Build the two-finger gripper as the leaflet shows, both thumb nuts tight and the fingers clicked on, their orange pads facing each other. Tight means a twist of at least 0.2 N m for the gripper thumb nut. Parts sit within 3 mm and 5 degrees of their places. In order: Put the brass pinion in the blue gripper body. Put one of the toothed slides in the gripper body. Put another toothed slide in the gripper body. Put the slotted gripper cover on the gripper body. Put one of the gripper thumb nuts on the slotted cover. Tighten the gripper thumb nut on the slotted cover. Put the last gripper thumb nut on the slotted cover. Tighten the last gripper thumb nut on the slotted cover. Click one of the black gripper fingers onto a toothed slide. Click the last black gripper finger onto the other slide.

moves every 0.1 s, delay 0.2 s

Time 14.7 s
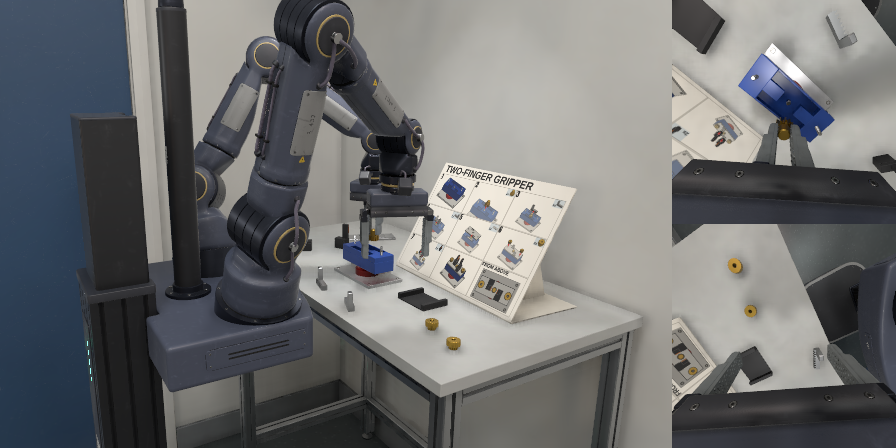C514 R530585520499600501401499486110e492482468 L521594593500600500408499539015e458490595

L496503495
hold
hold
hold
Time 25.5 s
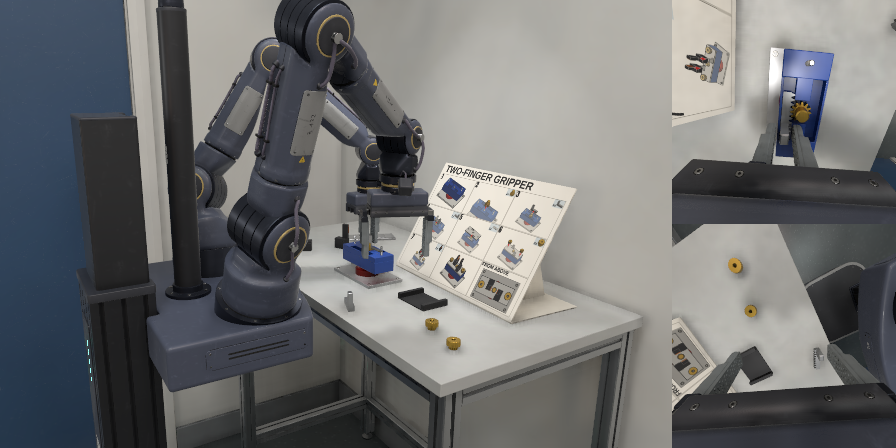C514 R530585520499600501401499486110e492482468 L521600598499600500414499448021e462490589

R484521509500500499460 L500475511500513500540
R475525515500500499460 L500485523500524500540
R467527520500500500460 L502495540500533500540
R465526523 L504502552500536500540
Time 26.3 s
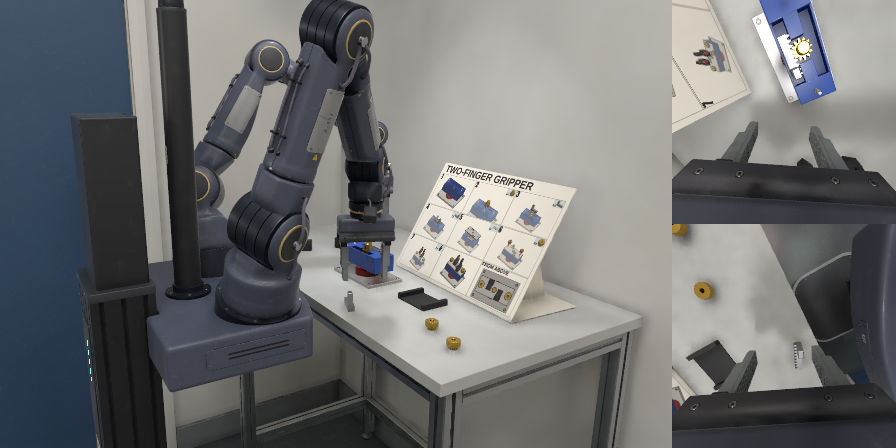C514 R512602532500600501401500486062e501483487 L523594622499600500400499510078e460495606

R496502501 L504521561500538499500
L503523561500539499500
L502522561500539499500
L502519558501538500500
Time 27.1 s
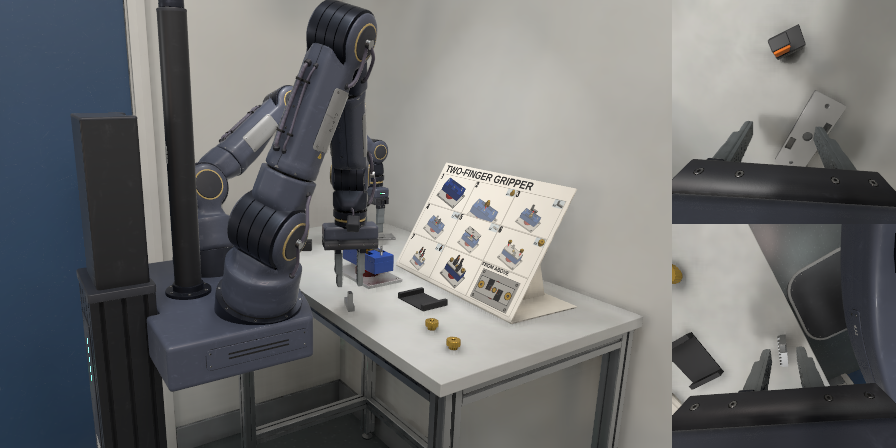C514 R508605535500600501401500486032e502483490 L526609669499600500457500590078e466520631

L501501506501510500500
L500499501
hold
hold
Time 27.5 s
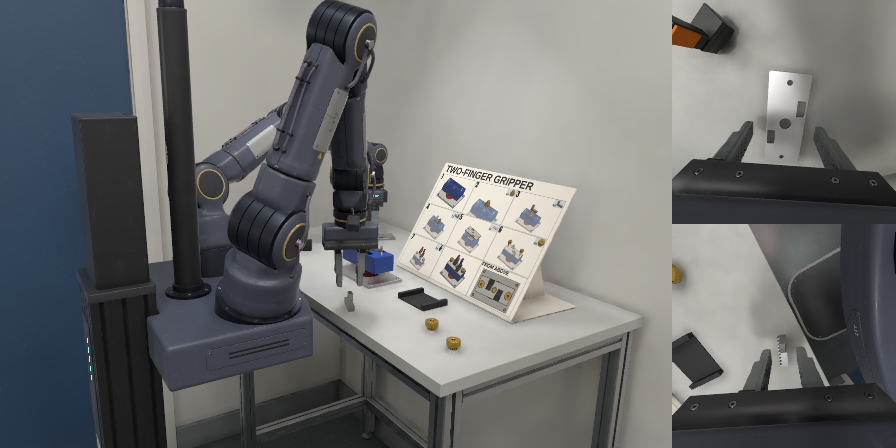C514 R508605535500600501401500486032e502483490 L526612679499600500487500599078e467528636

hold
hold
R500500499 L500499498
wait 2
L500499499
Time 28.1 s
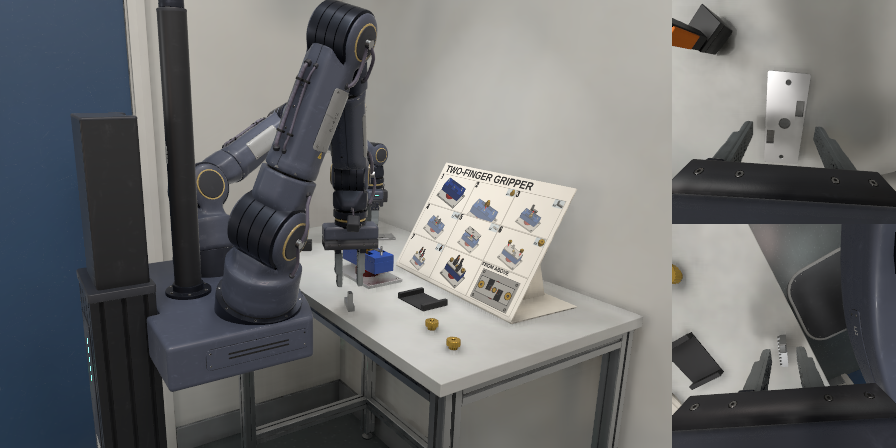C514 R508605535499600501401500486032e502483490 L526613679499600500486499599078e467528636

hold
R499500498
R499505498500501500500
R500511498500502500500
R500516499
R500518499
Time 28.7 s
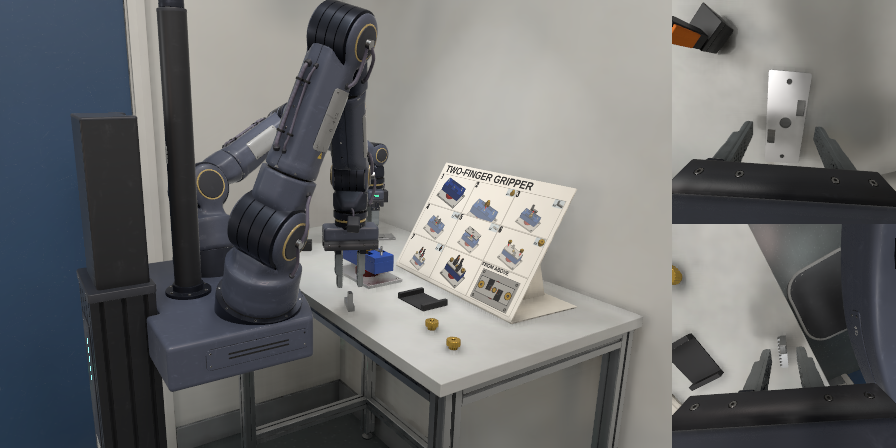C514 R508607535499600501401500487032e503484492 L526612679499600501486499599078e467528636

R499515499
R499510499
R499505499
hold
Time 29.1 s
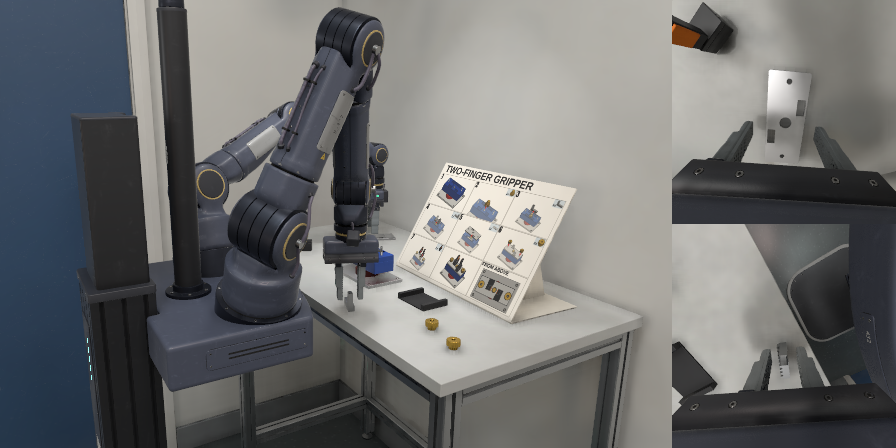C514 R508614535499600501401499488032e506486499 L526613679499600501486499599078e467528636

hold
R500499499500500500468
hold
hold
hold
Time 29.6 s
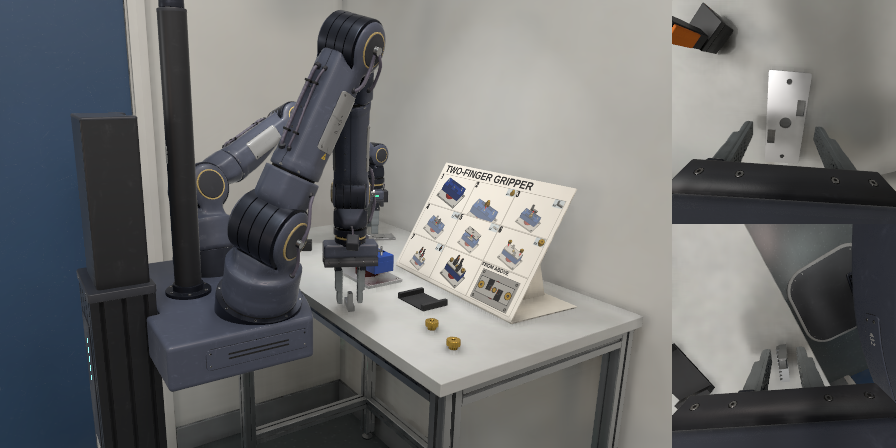C514 R508614535499600501401499488032e506486500 L526613679499600501486499599078e467528636

hold
hold
R499499499
R499493499
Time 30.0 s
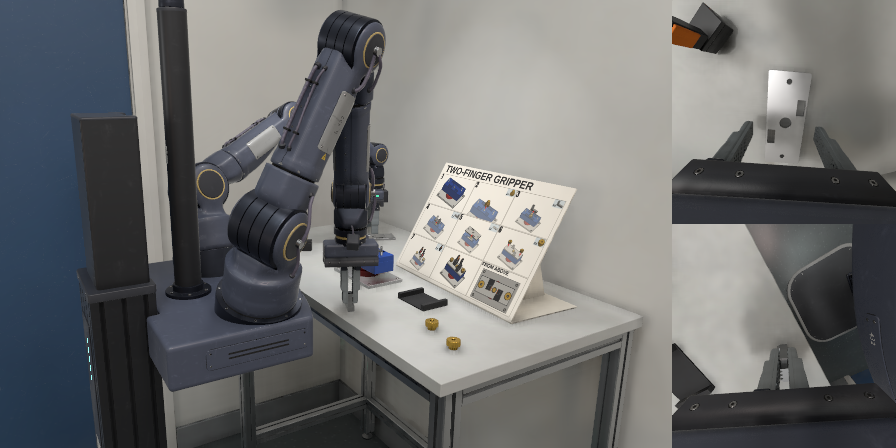C514 R508614535499600501401499488009e506486500 L526613679499600501486499599078e467528636

R499486499
R499475500
R499467500
R500470500
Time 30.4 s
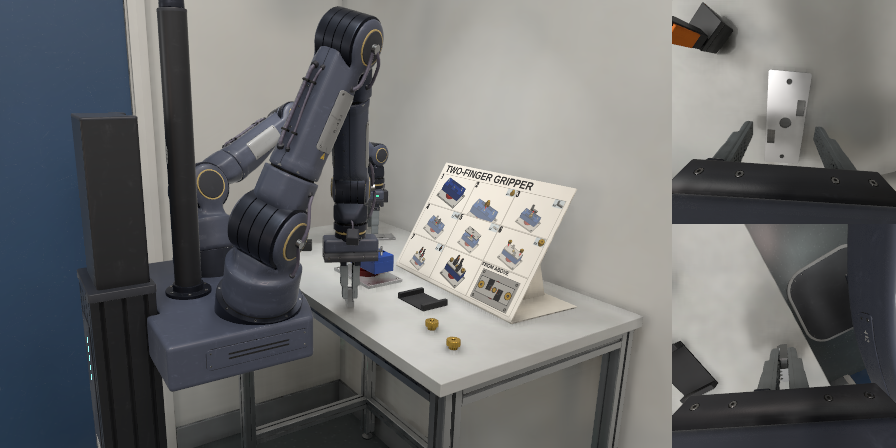C514 R508609535499600501401500488009e504484494 L526613679499600500486499599078e467528636

R500477500
R500488500
hold
hold
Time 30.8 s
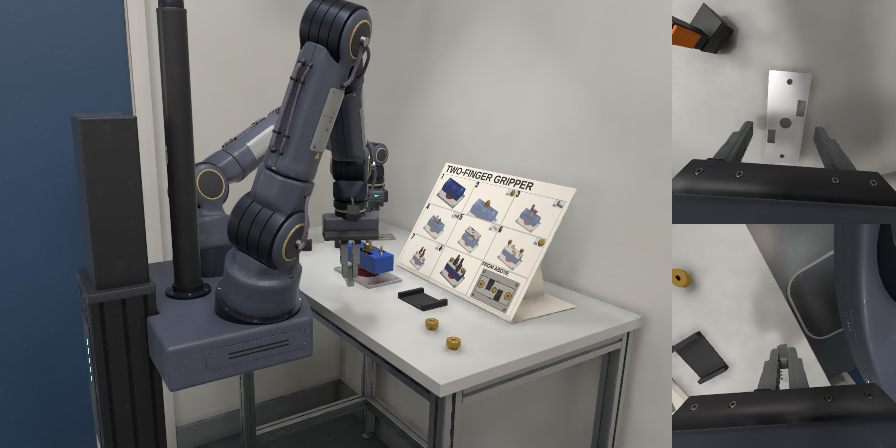C514 R508599535499600501401500488009e499482484 L526613679499600500486499599078e467528636

hold
R500497502500498500500
R501493508500496500500
R504490524500492500500
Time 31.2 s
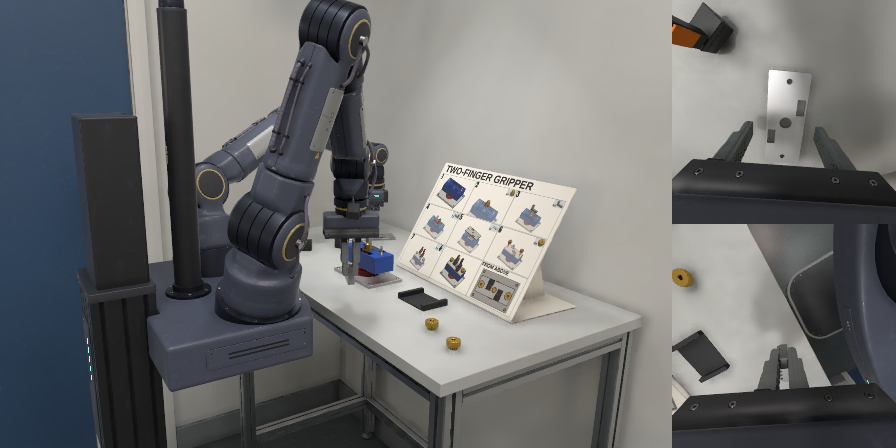C514 R509599535499600501401499487009e499482484 L526613679499600501486499599078e467528636

R506488539500489500500
R509489552501488500500
R511490558501487500500
R513491562501487499500
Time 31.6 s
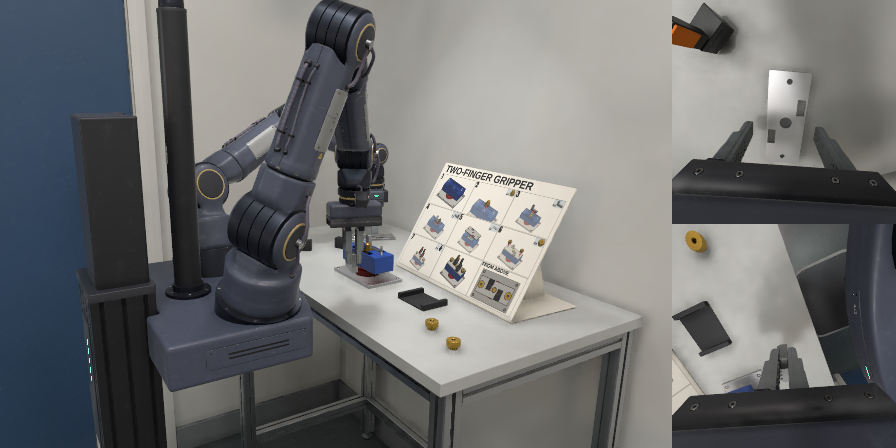C514 R512595550499600500404499473009e503484493 L526613679499600501486499599078e467528636

R514491563501487499500
R511494554501488500500
R509498542501489500500
R505504526501492500500
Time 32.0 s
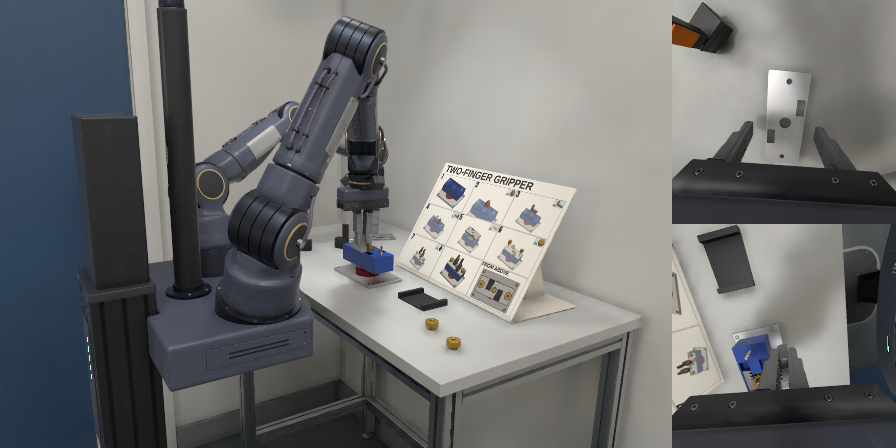C514 R517592575499600500410499456009e509490510 L526613679499600501486499599078e467528636

R502509511500495499500
R500509502
R500506499
R500502498501500500500
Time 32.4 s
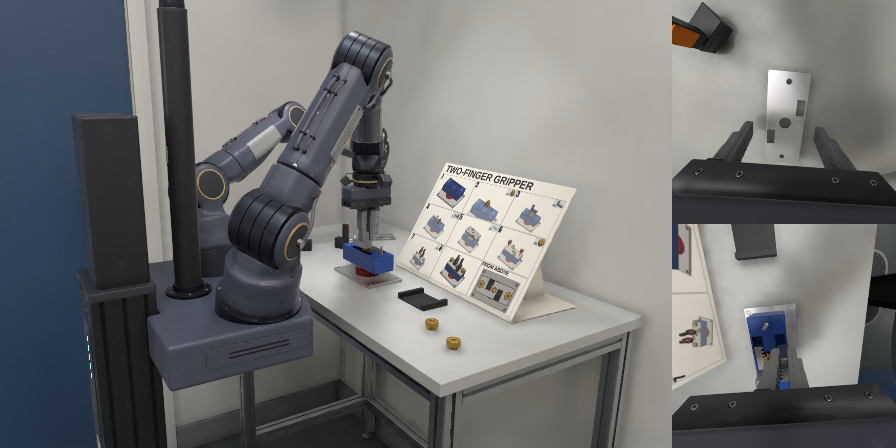C514 R519595583500600500414500449009e511494517 L526613679499600501486499599078e467528636

hold
hold
R500499499
R500500499
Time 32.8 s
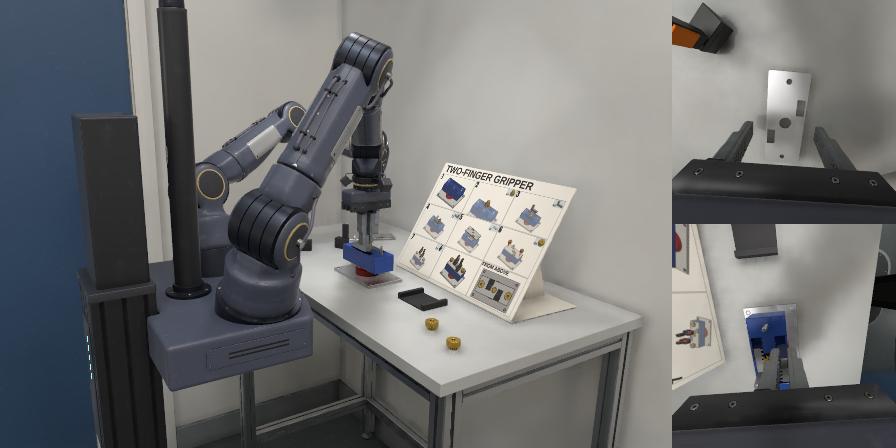C514 R519596583500600501414500449009e511494517 L526613679499600500486499599078e467528636

R500502499
R501503500
R501503500
R500502499
R500502499 L499502499
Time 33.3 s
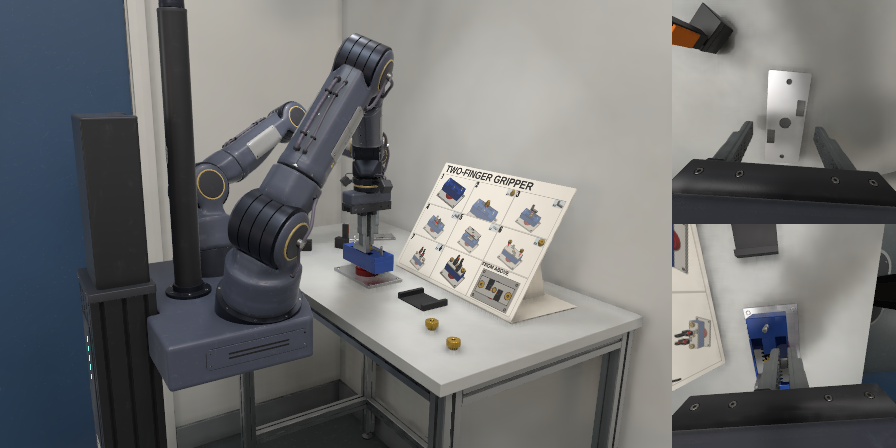C514 R519597583500600501414500449009e512495518 L526613679499600500486499599078e467528636

R500502499 L499506500
R501501499 L498511500
R500501499 L498513499
R500501499 L499511499
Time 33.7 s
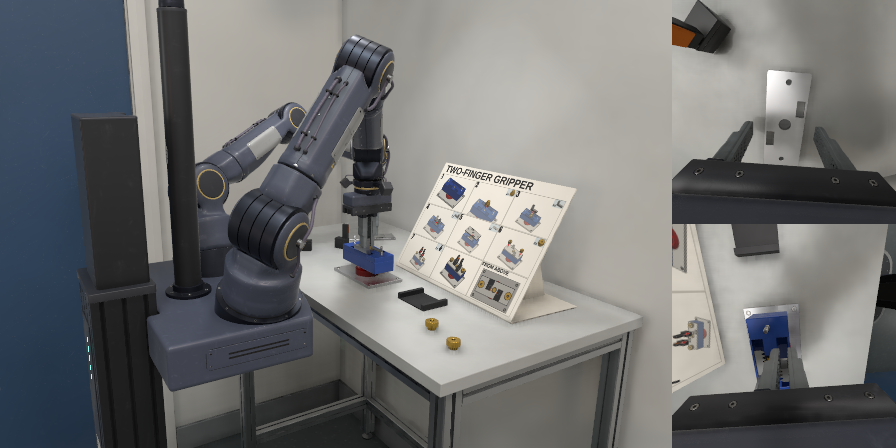C514 R520598583500600501414500449009e512495518 L526615679499600500486499599078e467529636

R500502498 L500507499
L499503499
hold
hold
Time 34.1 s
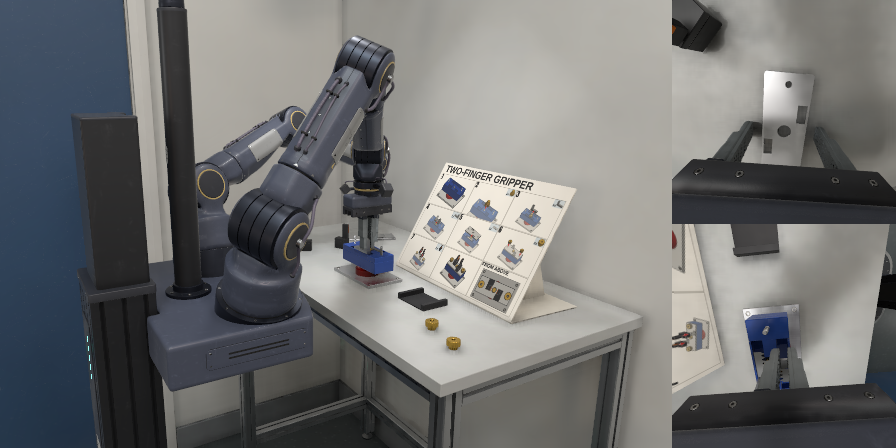C514 R520599583500600501414500449009e512495519 L526619679499600500486499599078e468531637

L500498499500500499460
L500499498500500499460
L499499498500500500460
hold
L500499499500500500460
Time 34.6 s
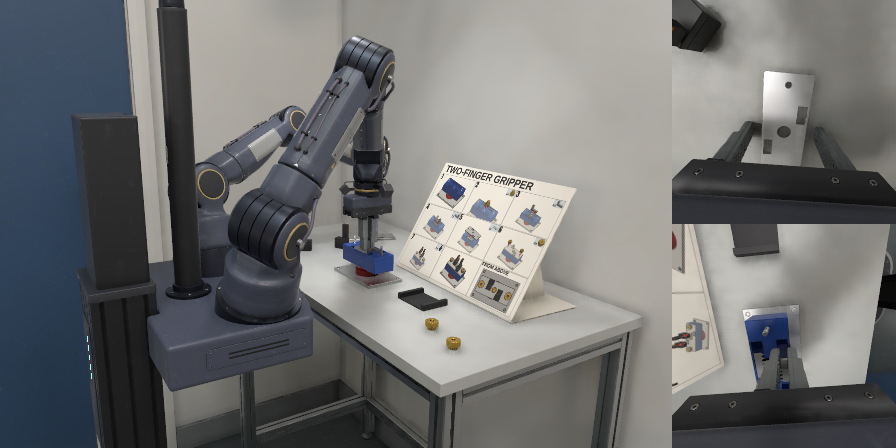C514 R520599583500600501414500449009e512495519 L526619679500600500486500599078e467531637

R499499499 L500499499500500500460
L500499499500500500490
L499499499500500500490
L499498499500500500490
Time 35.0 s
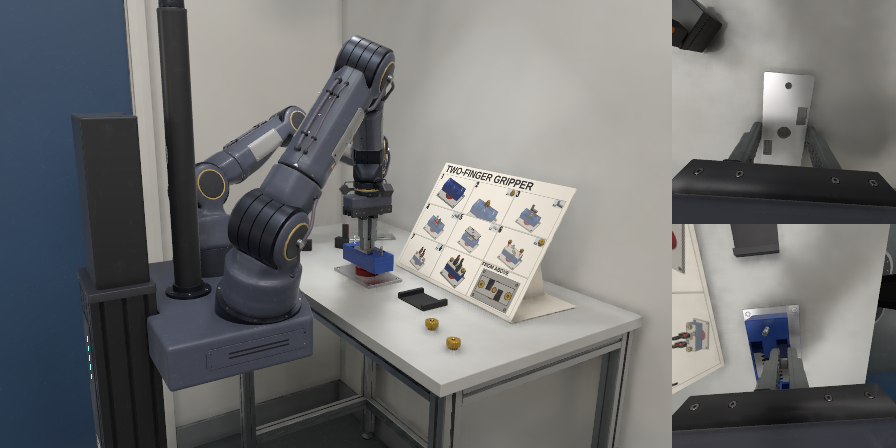C514 R520599583500600501414500449009e512495519 L526619679500600500486500599056e468531637

L499493499
L499485499
L500473499
L500465498
L500468499
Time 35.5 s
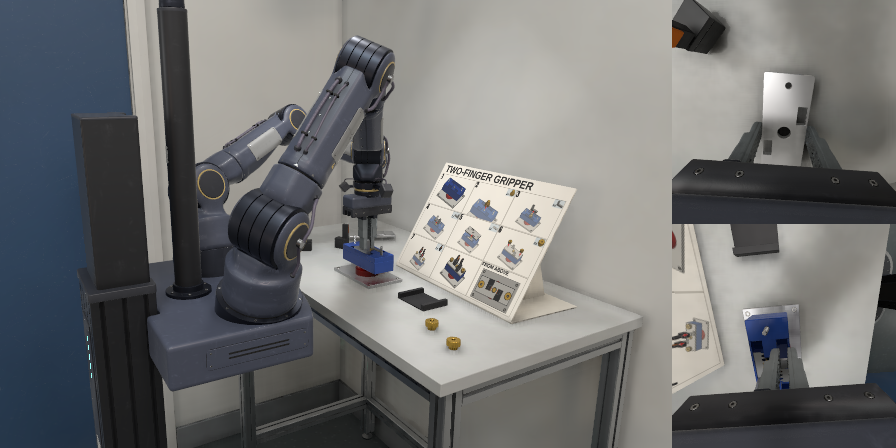C514 R520599583500600501414500449009e512495519 L526616679500600500486500599056e467530636

L499477500
L499488500
hold
hold
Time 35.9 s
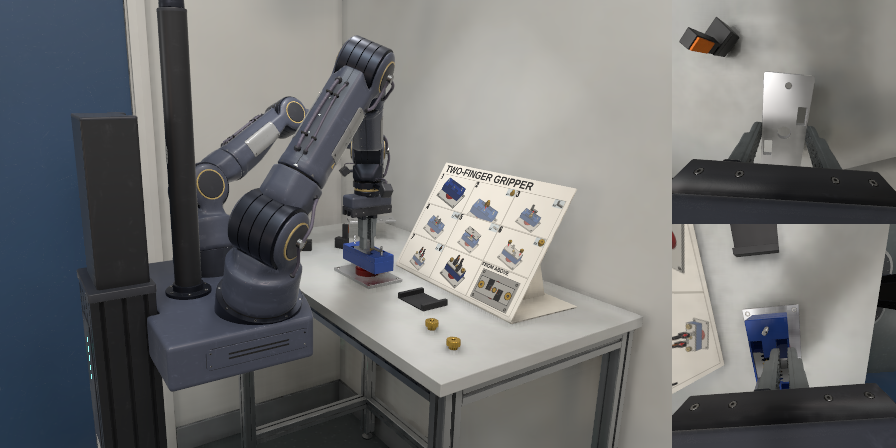C514 R520599583500600501414500449009e512495519 L526604680500600500486500599056e465525635

hold
R500501499
R500502499
R500503499
R500502499
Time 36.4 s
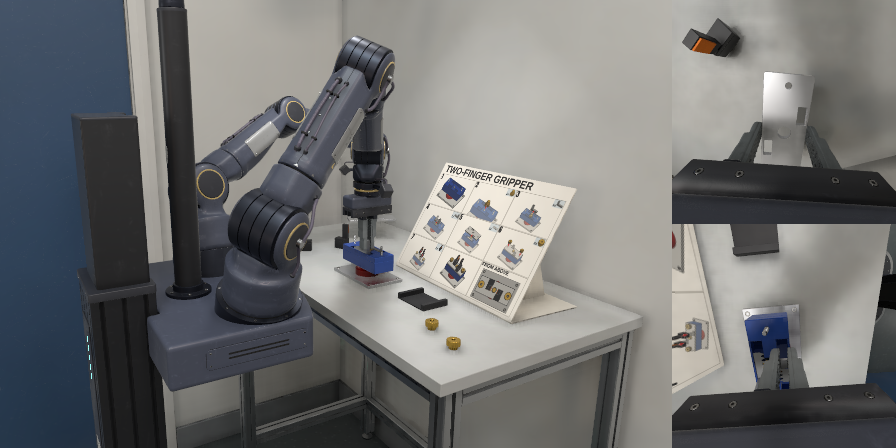C514 R520599583500600501414500449009e512496519 L526604680500600500486500599056e466525635

R500502499
R500501499500500500514
R500501499500500500511
hold
hold
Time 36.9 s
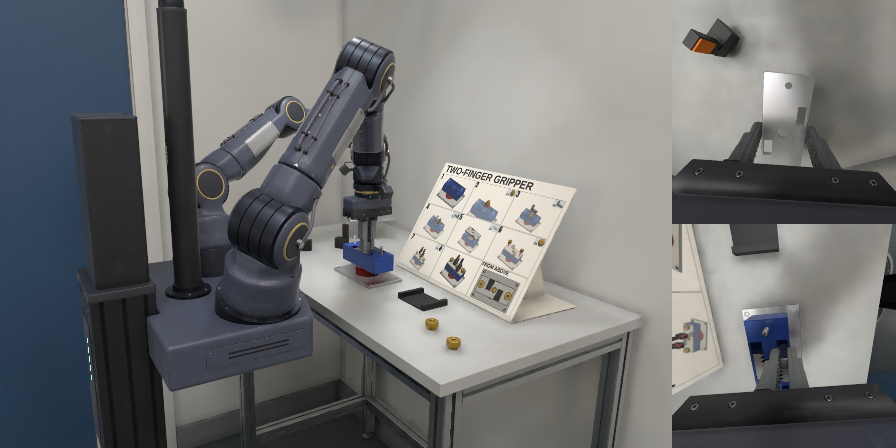C514 R520600583499600501414500449009e513496519 L526604680500600500486500599056e466525635

R499498498 L499498498
R499487497 L499494494500503500500
R500475495500500500527 L499489488500507500500
R504472487 L498485473500513500500
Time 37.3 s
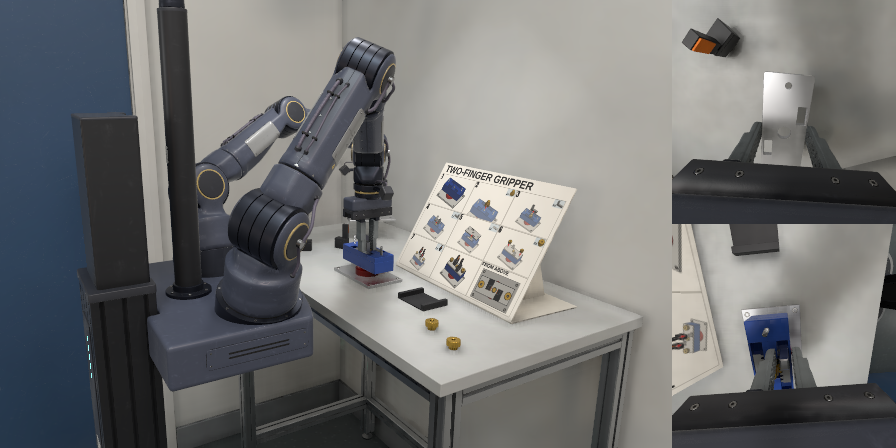C514 R520599583499600500414500449020e512495519 L526604679500600500488500599056e465524635

R508477476500499500500 L497484458501518500500
R516487460500497500500 L497483445500520500500
R521495448500497500500 L497483439500521500500
R524504440500498500500 L496484436500521500500
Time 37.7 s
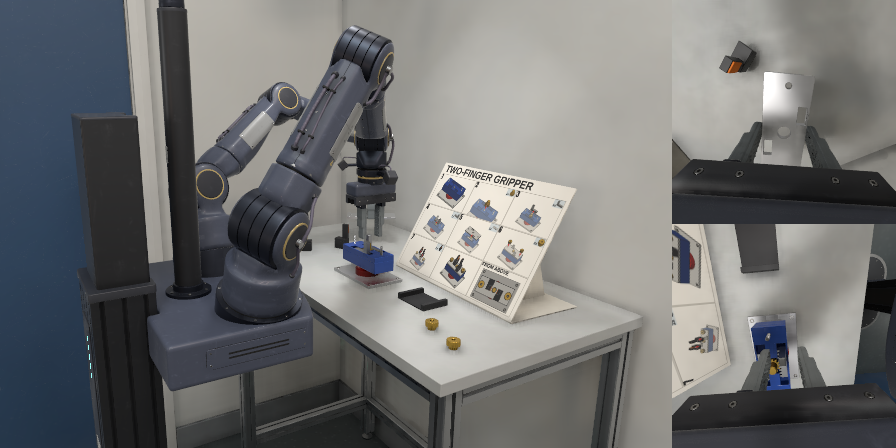C514 R522590577500600501415500448041e511492511 L525599667500600501507499600056e462516631

R523509440500498500500 L495485435500521500500e485476484
R522515440500497500500 L494487436499521500500
R522517440500497500500 L494490437499521500500
R523518439500497500500 L494491437499520501500
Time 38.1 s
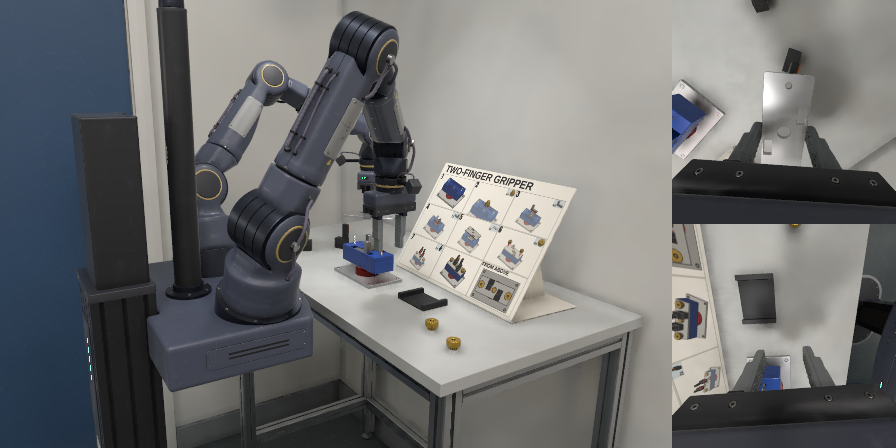C514 R532593550499600501417500444047e511488490 L523592638501600501540499592056e453501622

R525518438499498500500 L495491436500521501500
R524518439499498500500 L495493437500521500500
R524517439500497500500 L496498438500521500500
R523517439500497499500 L495503445499520500500
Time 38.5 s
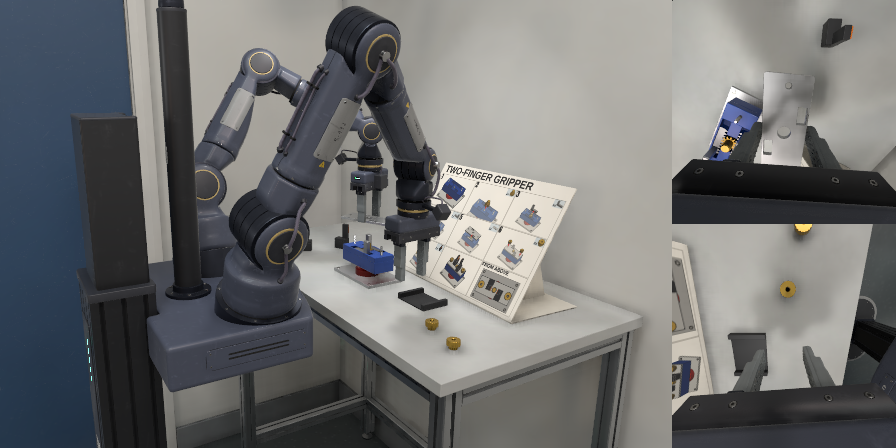C514 R542601524499600501419499441047e510488478 L520589612500600501565499576056e451495615

R522518439500498499500 L495507452499519500500
R520517444499498500500 L496507467499515500500
R517514454499497500500 L498504482500510500500
R512509469 L499501494500505500500
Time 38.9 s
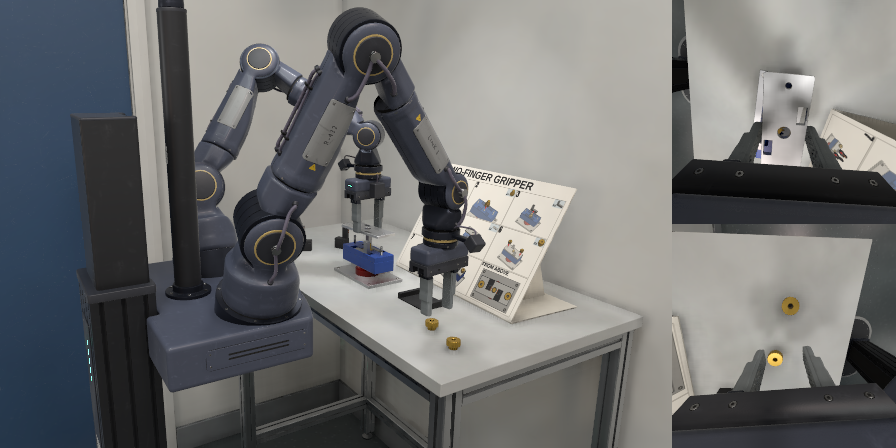C514 R551608499499600501421500438047e510489470 L519592593500600500583500556056e454494611

R507504484500499499500
hold
hold
hold
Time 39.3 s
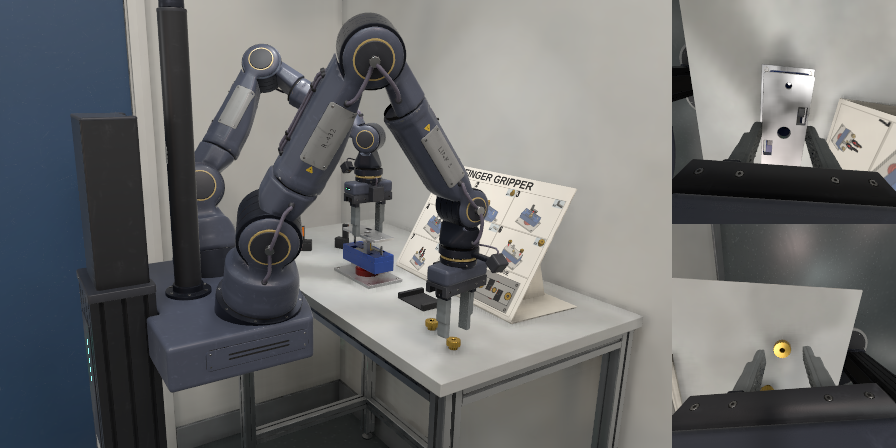C514 R555611491499600501423500436047e512491467 L519592591500600500585500552056e454494611

hold
hold
R498499501 L498500501
hold
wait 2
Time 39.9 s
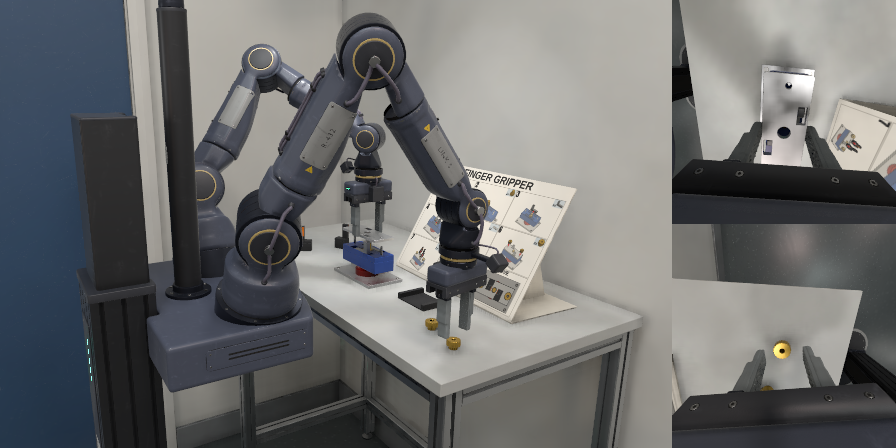C514 R555611491499600501423500436047e512491468 L518592592500600500585500552056e454494611

L500502500
L500504499500501500500
L500505499
R499500500 L500504500
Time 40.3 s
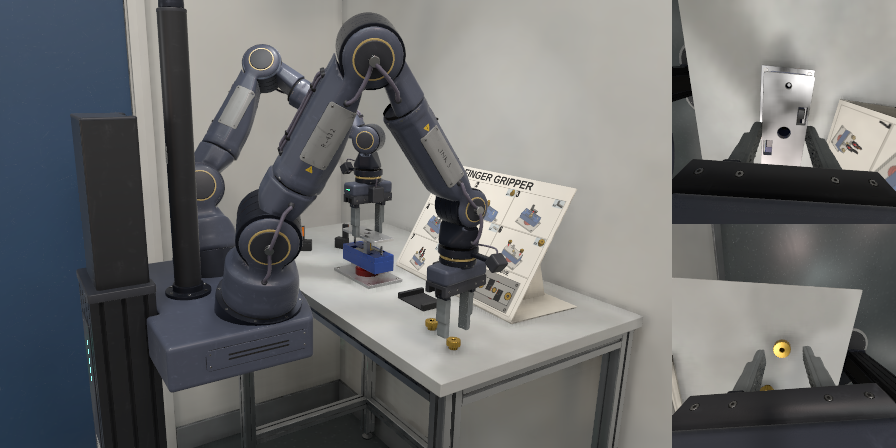C514 R555611491499600501423500436047e512491468 L519593592500600500585500552056e455495611

R499503500 L499504500
R499507500 L499504500
R500511501 L499503500
R500513501 L499503500
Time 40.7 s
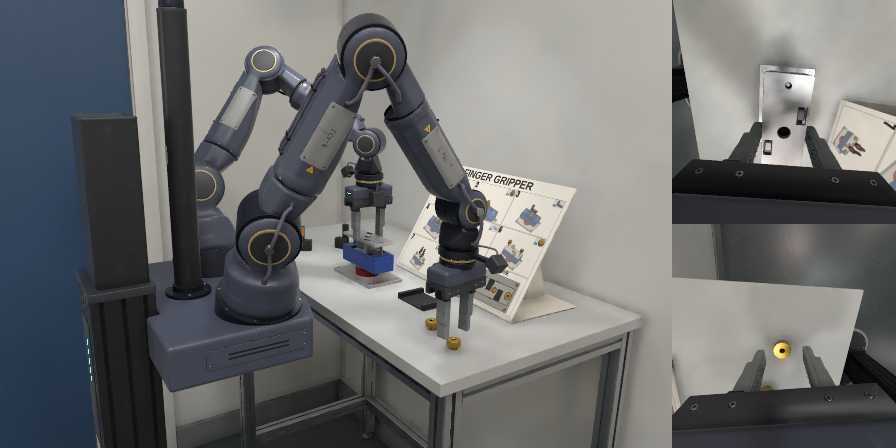C514 R555613491499600501423500436047e513491468 L519595592500600500586500552056e456496611

R499511501 L499503500
R499507500 L498504500
R499503500
hold
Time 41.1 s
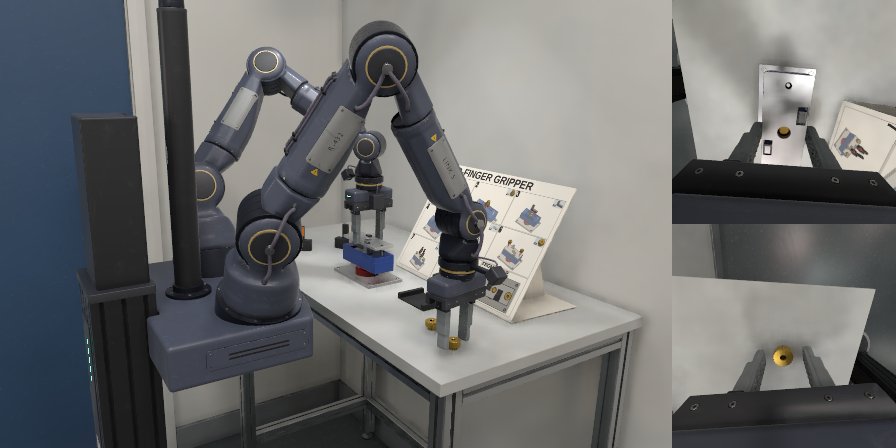C514 R555617491499600501423500436047e517493469 L519597592500600500586500552056e457496612

hold
R499499500500500500460
R499499500500500500460
R499499500500500500460
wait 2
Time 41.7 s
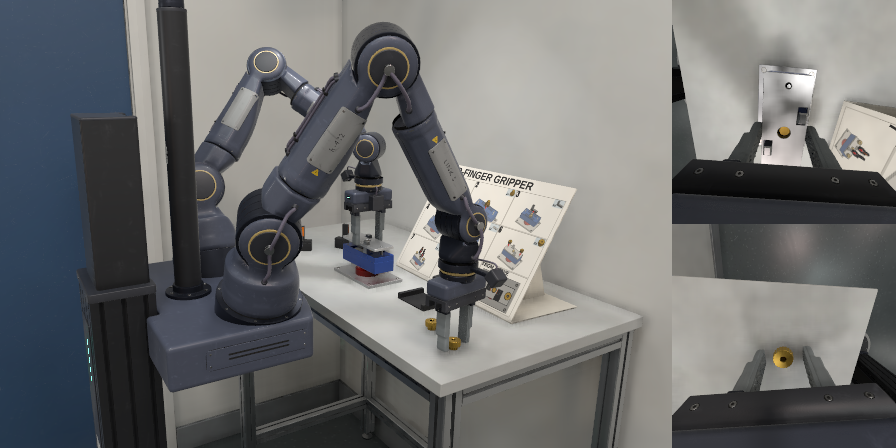C514 R555618491499600501423500436047e517494469 L519597592500600500586500552056e457496612

R499499500500500500468
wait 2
R499498500
R499493501
R499485501
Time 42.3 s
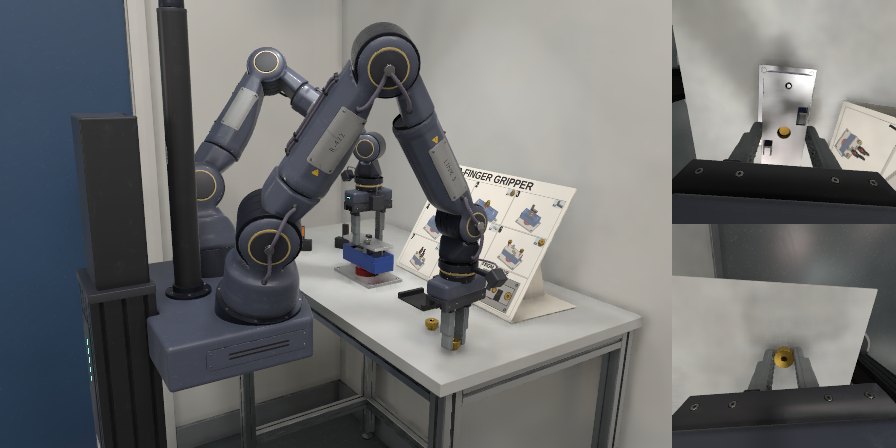C514 R555618491499600501423499436024e517494469 L519597592500600500586500552056e457496612

R499474500
R499466499
R499468499
R499478500
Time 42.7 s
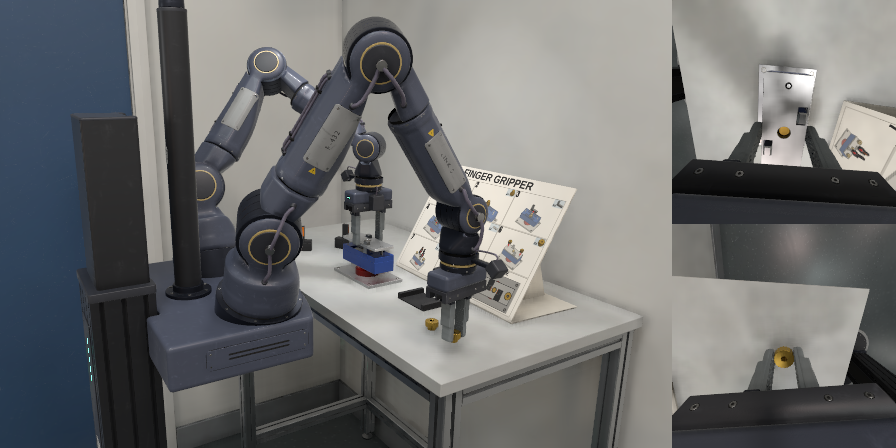C514 R555612491499600501423500436024e513491468 L519597592500600500586500552056e457496612

R499489500
hold
hold
hold
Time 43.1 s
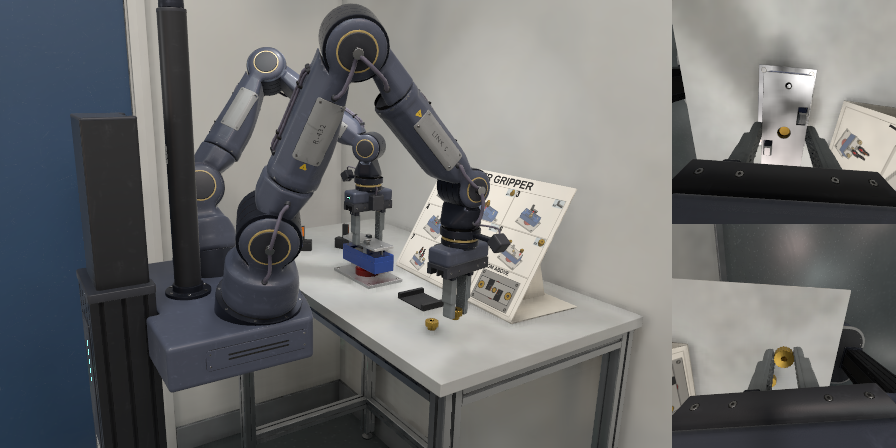C514 R555603491499600501423500436024e506488466 L519597592500600500586500552056e457496612

hold
L499502500
L499505500
L499508500
L498507500
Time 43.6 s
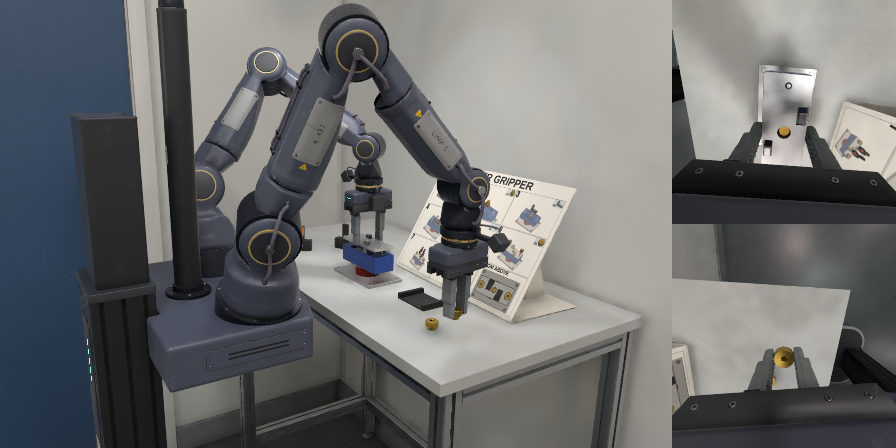C514 R555603491499600501423499436024e506488466 L519599592500600500586500551056e458497612

L499506499
L499504499
L499502500
L499501500500500500514
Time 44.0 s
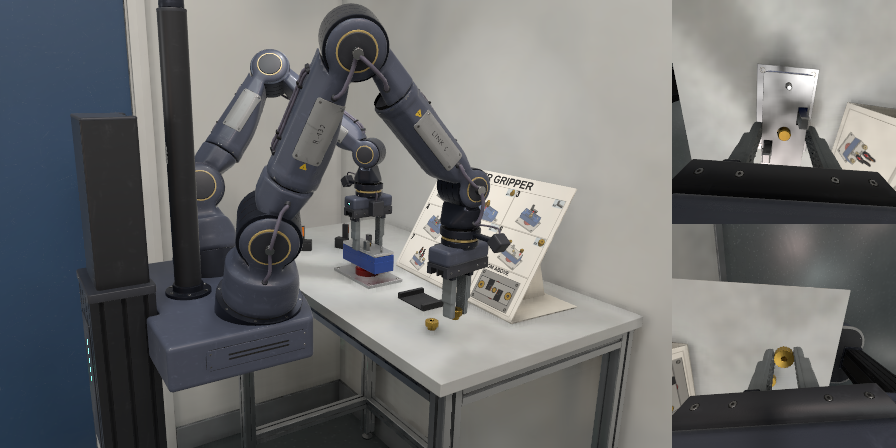C514 R555603491499600501423499436024e506488466 L519601591500600500586500551056e459497612

L499501500500500500511
hold
hold
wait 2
R499498501500499499500 L499498501500499500500
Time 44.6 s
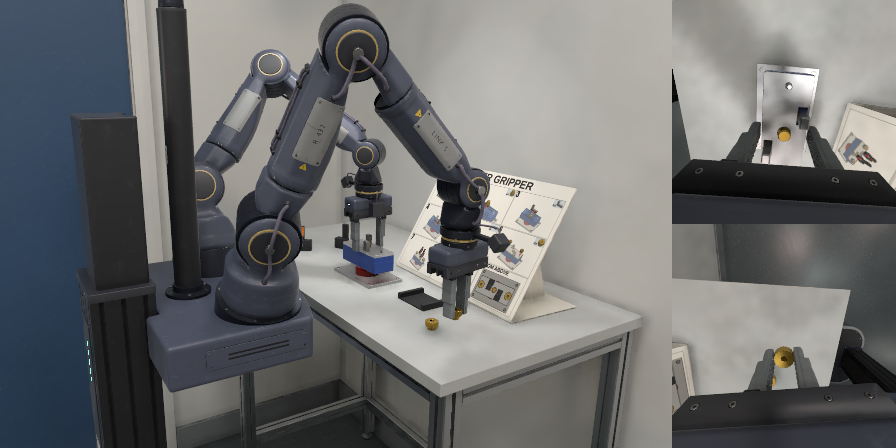C514 R555603491499600501423499436024e506488466 L519602591500600501586500551067e460498612

R498496504500495499500 L498490505500495500500
R495494510500489500500 L497481511500488499500
R489491524500479500500 L493476527500478499500
R482490539500470500500 L488477544500469500500
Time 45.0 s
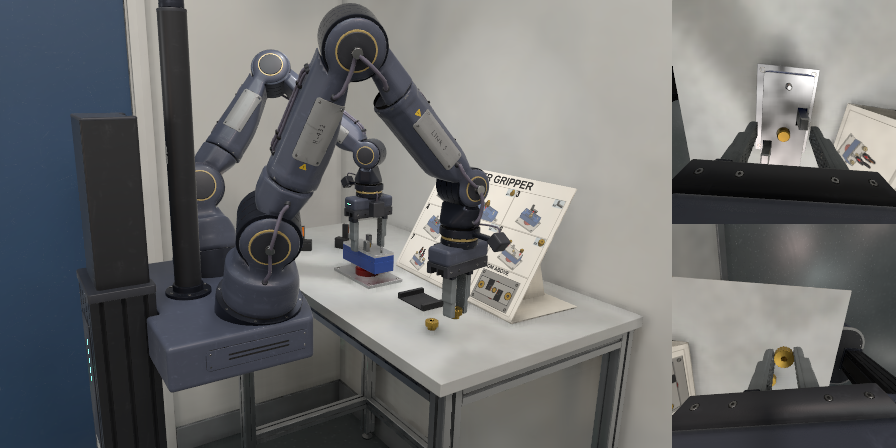C514 R555602492499600501426500433024e505487466 L519599593500600501583500556067e457496612

R477489552500466500500 L482482557500464500500
R475490558500466500500 L476488561500464500500
R476489558500466500500 L472495561500464500500
R477487558500466500500 L468500559500463500500
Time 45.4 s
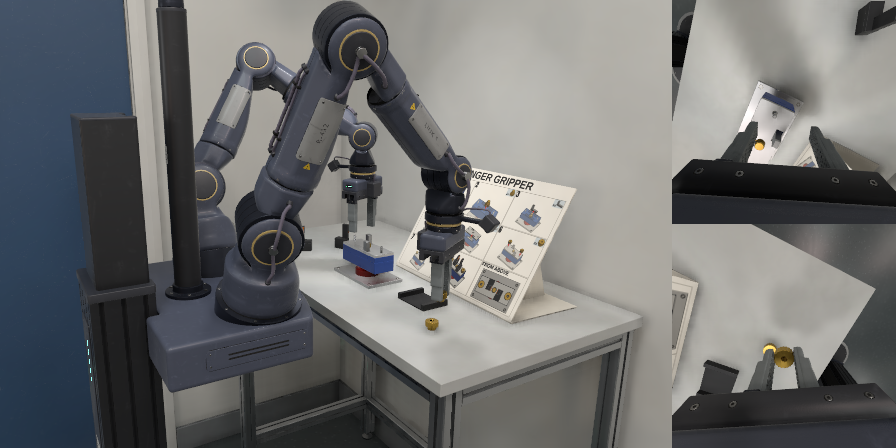C514 R548598510499600500460500408024e506487470 L514591611500600501551499586067e445492614

R477486559501466500500e513502524 L464503555500464500500
R476486561501466501500e514504529 L461503551500464500500
R475486562501465500500e517506532 L456505548500464500500
R475488562500465500500e518509535 L452506545501463500500
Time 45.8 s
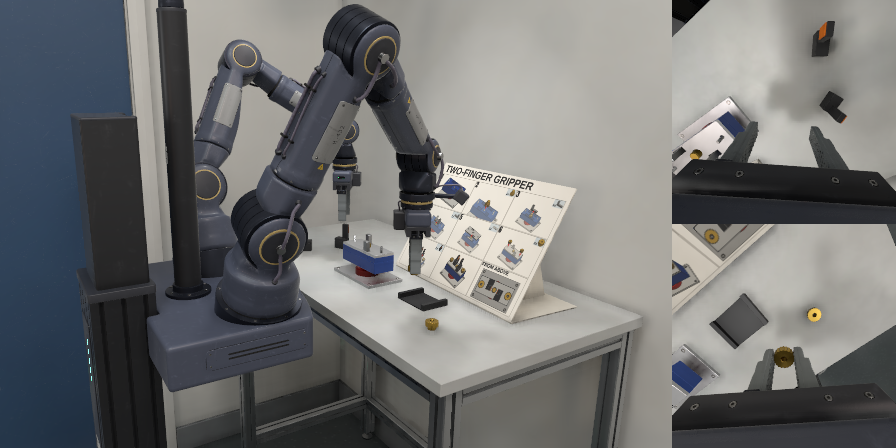C514 R538593535499600499508500400024e511488479 L501591635500600500501500600067e437491616

R475489561500465500500 L448506540501464501500
R474491563500465500500 L445507536500464501500
R475494562501466500500 L447507529500464500500
R476497561501466500500 L452507522500466500500
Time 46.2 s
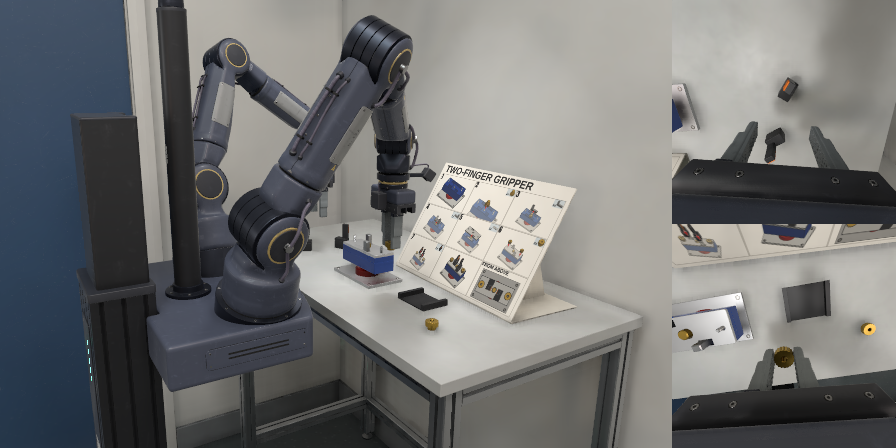C514 R528588561499600498556499417024e519493495 L481594653500600500450499587067e429490617

R476502560501466500500 L467504514500473500500
R476507558501466500500 L482502507500483500500
R477511554501465500500 L493500503501491500500
R481513546501467500500
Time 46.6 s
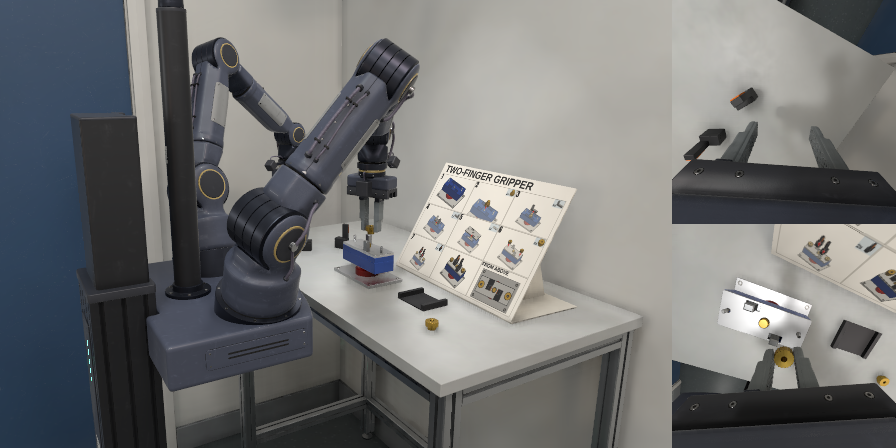C514 R518588587500600499589499454024e523502517 L465597662500600499418500557067e425489616

R487511530501475500500 L500499498
R494507515501483500500
R498502504
R500500500500498500500
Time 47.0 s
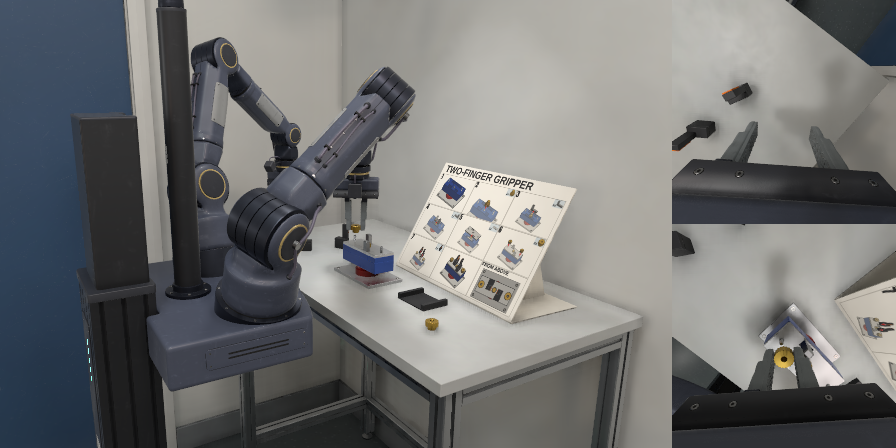C514 R511593604500600499600500493024e523511530 L463597663500600500415500553067e424489616

R500499499500500500500
hold
hold
hold
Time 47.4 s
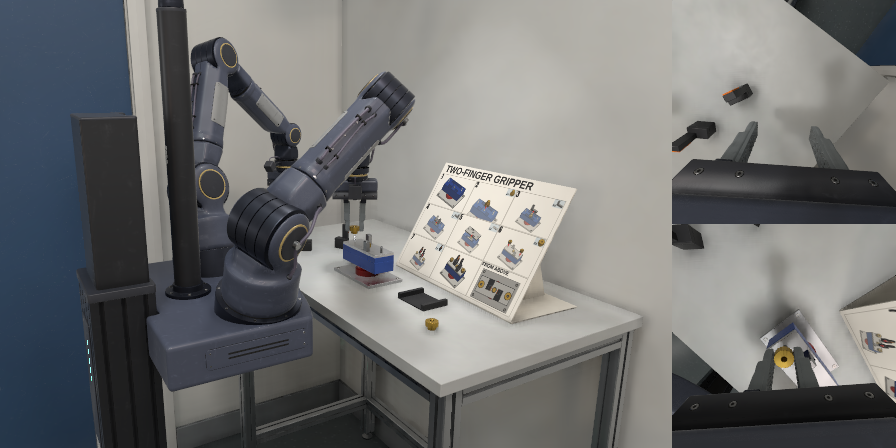C514 R511593605500600499600500498024e523511530 L463597663500600500415500553067e424489616

R500499498 L500499498
R500499497 L500498497
hold
R500499497
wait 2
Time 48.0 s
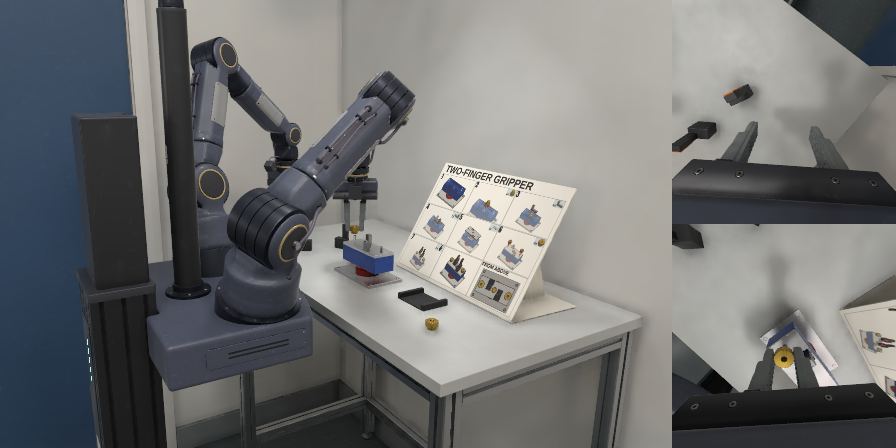C514 R511593604500600499600500498024e523511530 L464597662500600500415500553067e424489616

R500501499
R501503499 L500499499
R501504499
R501504499
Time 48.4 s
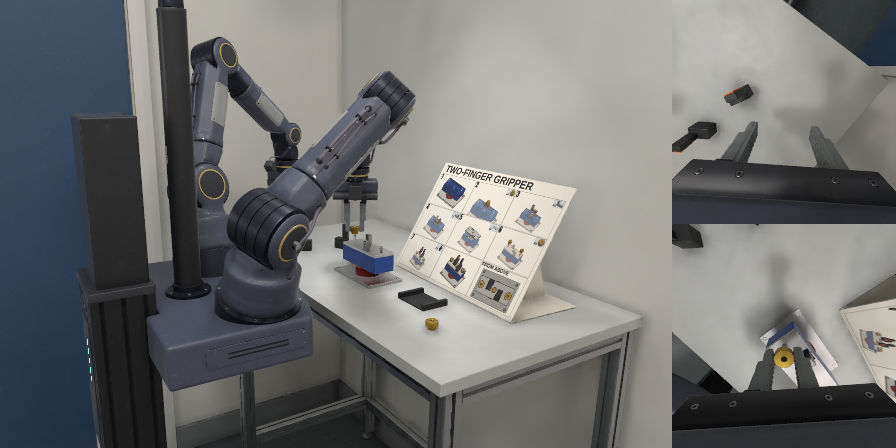C514 R511594604500600499600500498024e523511530 L464597662500600500415500553067e424489616

R500505499
R500506498
R500506498
R500505498
